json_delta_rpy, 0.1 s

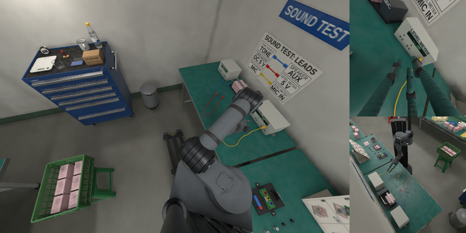R 543 -211 98, 56 -66 -50, 32 -38 87, 30. Base. Camera 7 186 852, 51 14 -85, 26 -97 0

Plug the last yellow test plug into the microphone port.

{"arm": {"position": {"x": -1.1, "y": 25.5, "z": -1.4}, "rotation": {"roll": 0.1, "pitch": 0.0, "yaw": 2.2}}}
